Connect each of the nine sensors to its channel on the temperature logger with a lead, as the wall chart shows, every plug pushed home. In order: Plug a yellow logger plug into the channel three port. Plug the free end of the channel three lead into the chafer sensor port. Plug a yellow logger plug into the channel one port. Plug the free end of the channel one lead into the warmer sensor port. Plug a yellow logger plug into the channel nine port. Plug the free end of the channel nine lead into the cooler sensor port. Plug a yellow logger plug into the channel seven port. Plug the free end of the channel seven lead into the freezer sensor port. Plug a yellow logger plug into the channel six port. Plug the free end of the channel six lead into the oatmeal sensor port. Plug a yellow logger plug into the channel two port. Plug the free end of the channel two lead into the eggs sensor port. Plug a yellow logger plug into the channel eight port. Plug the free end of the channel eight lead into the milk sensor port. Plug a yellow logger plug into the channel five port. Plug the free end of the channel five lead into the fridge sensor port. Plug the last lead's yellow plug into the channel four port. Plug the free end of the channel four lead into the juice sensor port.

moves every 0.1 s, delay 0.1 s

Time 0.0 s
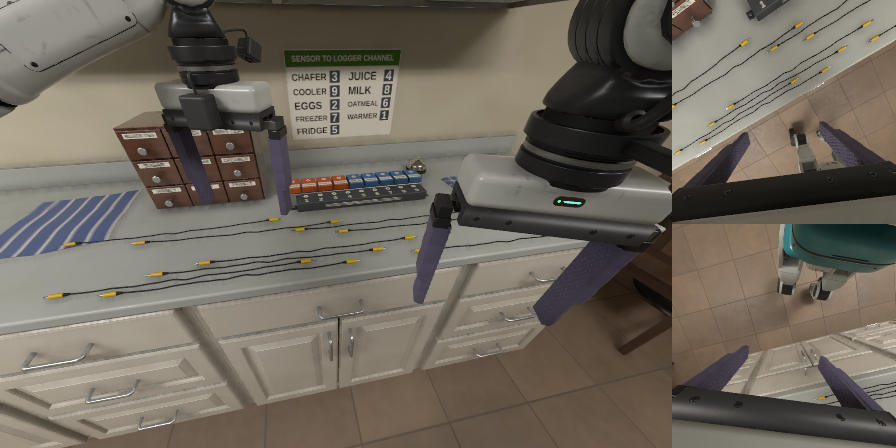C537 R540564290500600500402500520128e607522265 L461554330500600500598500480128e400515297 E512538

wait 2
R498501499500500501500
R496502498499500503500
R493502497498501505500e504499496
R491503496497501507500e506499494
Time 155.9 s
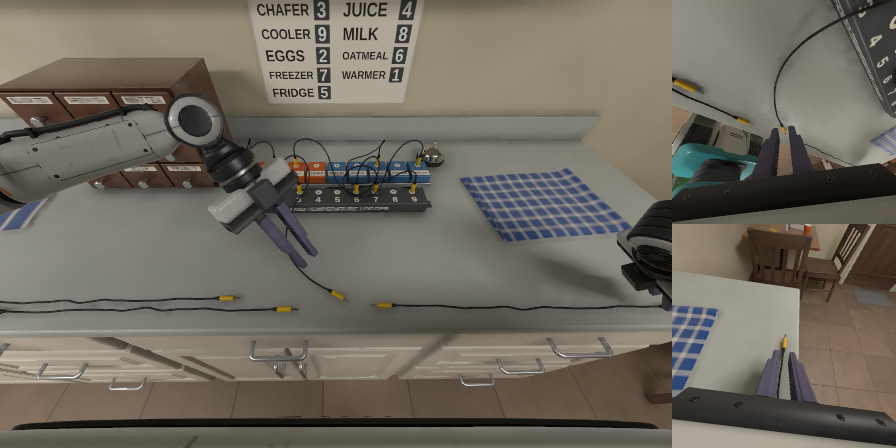C550 R645602291570571500500500400017e635536229 L486597304553579470558492581018e388545283 E500550

L505514493488493494500
L504513495492495496500
L502508498496497497500
hold
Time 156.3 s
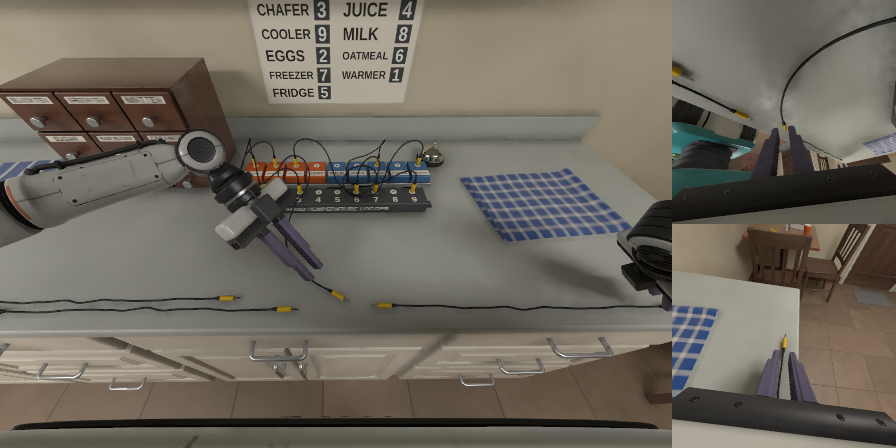C550 R645602291570571500500500400017e635536229 L488602302561571465551500586018e387551281 E500550

hold
hold
hold
L510504494e504498504
L520508488
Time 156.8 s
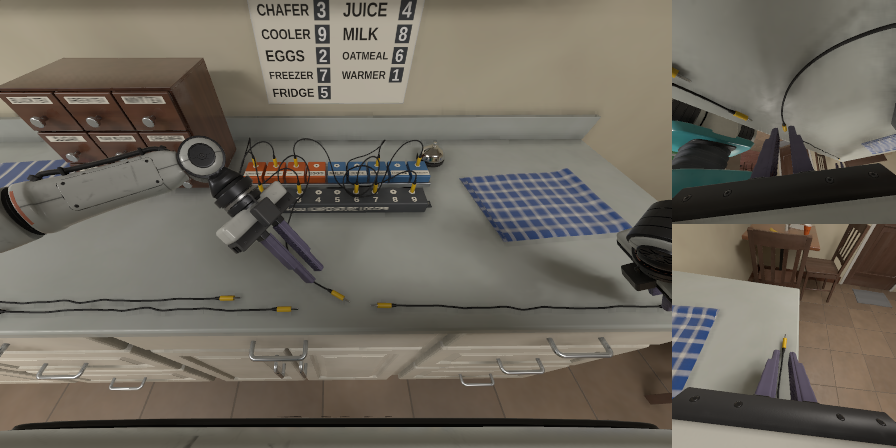C550 R645602291570571500500500400017e635536229 L490602301561571465550500586018e387550281 E500550

L523512487500501501500
L521515489
L514515493
L507513496
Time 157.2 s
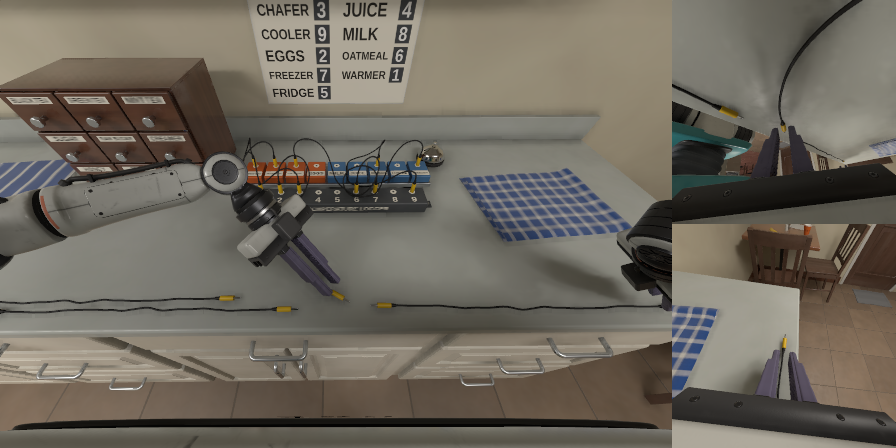C550 R645602291570571500500500400017e635536229 L498608297560571464551500586018e392553284 E500550

L502508498
L500503500
L500503500500500500483
hold
hold
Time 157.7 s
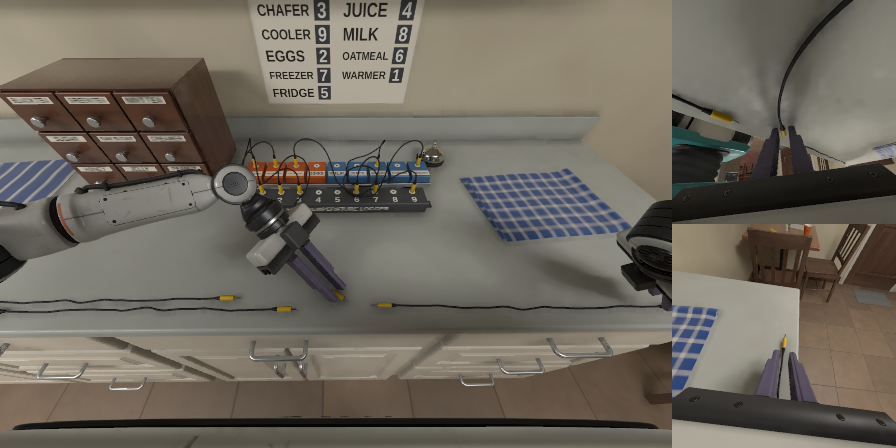C550 R645602291570571500500501400017e635536229 L499610297561571464551500586018e393554284 E500550

hold
hold
hold
hold
hold
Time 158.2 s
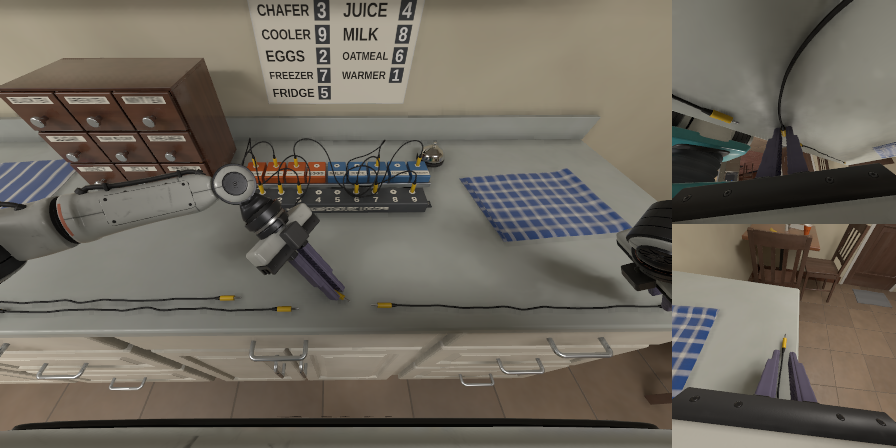C550 R645602291570571500500501400017e635536229 L499610297561571464551500586009e393554284 E500550

L501493497501501501500
L501481495503502502500
L501469496508504504500
L499463499512507506500
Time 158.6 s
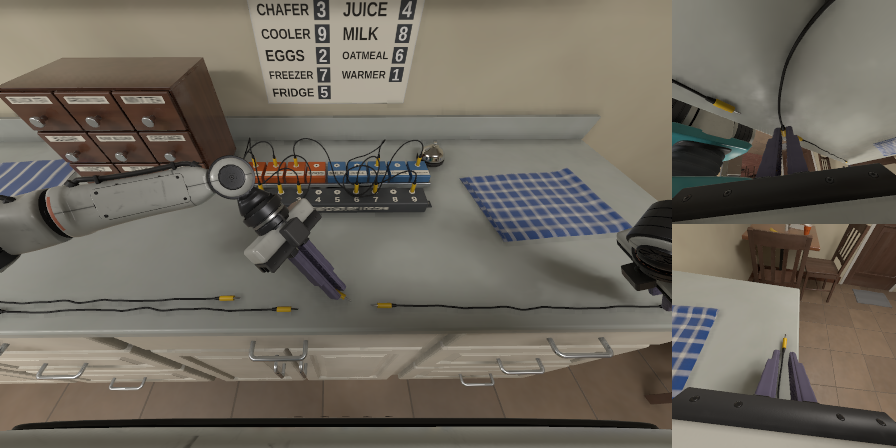C550 R645602291570571500500500400017e635536229 L499600295556576468555495583009e392549286 E500550

L498461507513508507500
L496463516514509508500e512466512
L495468523514509508500e515467512
L494473529515509508500e517470510
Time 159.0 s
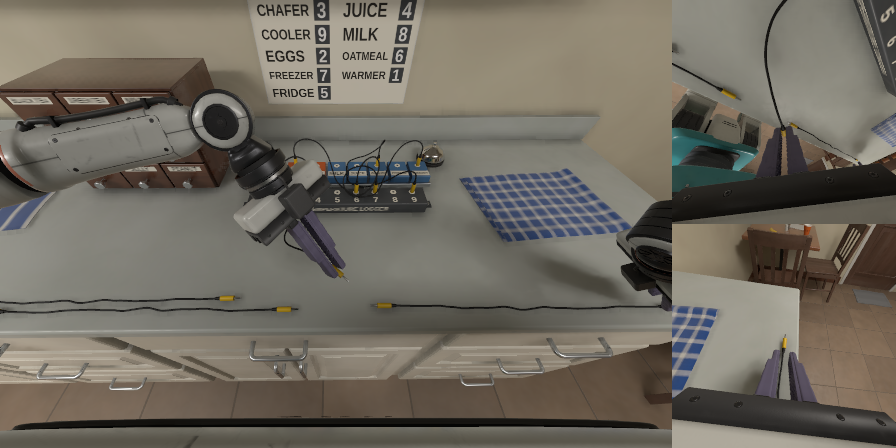C550 R645602291570571500500500400017e635536229 L497585303543588479567485573009e397535291 E500550

L493479534515509508500
L492482536515509508500
L492485537515509507500
L493487537515508507500
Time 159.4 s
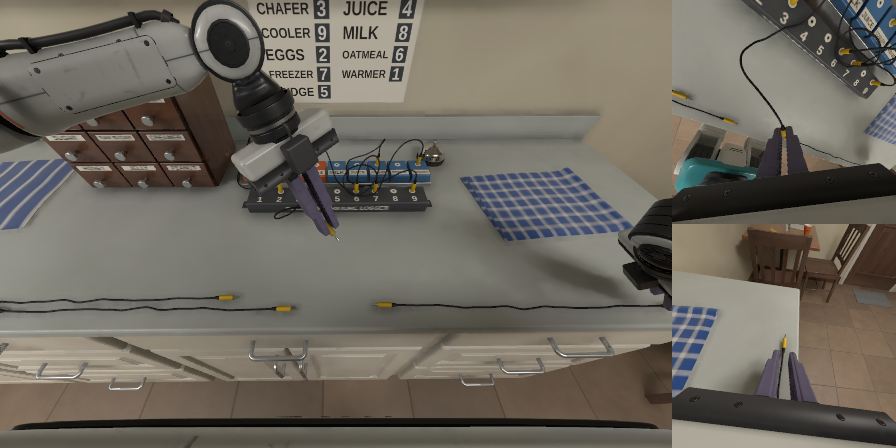C550 R645601291570571500500500400017e635536229 L493577319530595495578478559009e404525294 E500550

L493488537515508508500
L493488536516509508500
L494489537516509508500e511485502
L494491537515508508500e511486502
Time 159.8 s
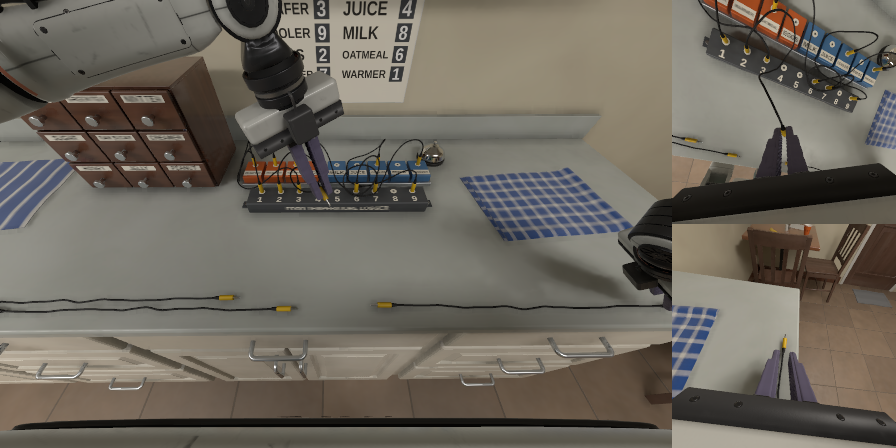C550 R645602291570571500500501400017e635536229 L491572335519597514588477542009e410520295 E500550

L494493537515508508500e509490501
L494494537516509507500e507493501
L495495536516509507500
L496495536515509508500
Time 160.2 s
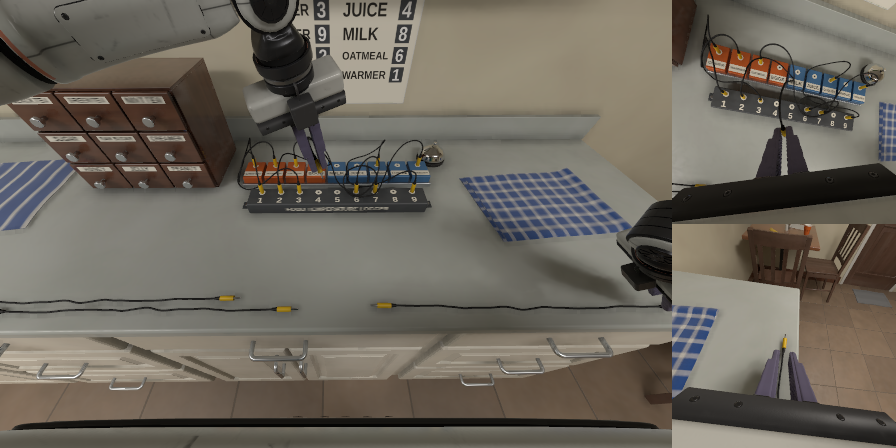C550 R645602291570571500500501400017e635536229 L488570349512594531594479527009e413517296 E500550

L496497537515508508500
L496497537515508507500
L495499536515509507500
L495499536516509508500e501500500
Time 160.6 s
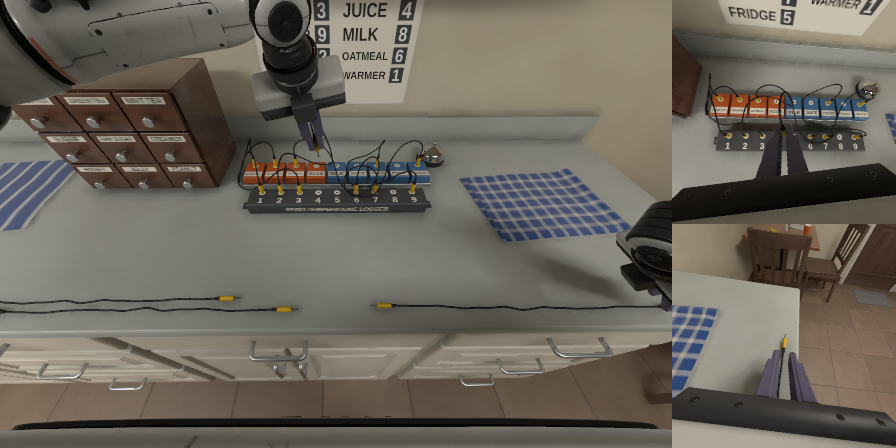C550 R645602291570571500500500400017e635536229 L486569367506585552599488508009e416517296 E500550

L496500536516509508500e501500500
L497503536515509507500
L496515534513507506500
L497526531511506505500
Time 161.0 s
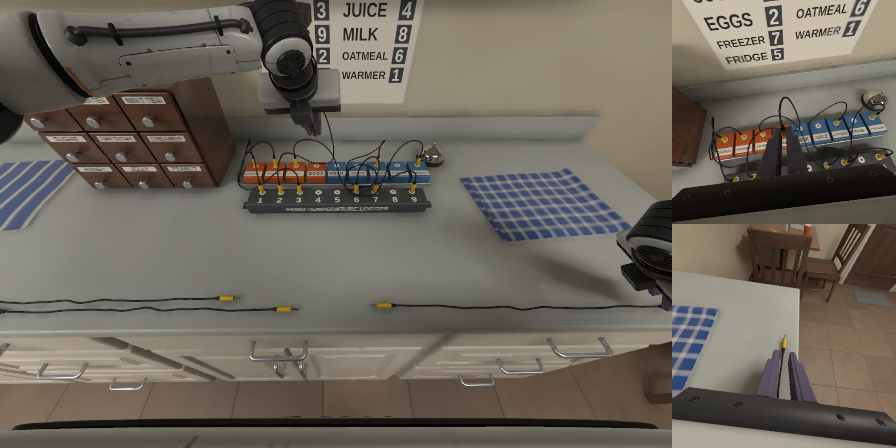C550 R645602291570571500500500400017e635536229 L485572381505574567600497495009e417519297 E500550

L498535524507504503500
L498538516e505519504
L499535508
L500529503
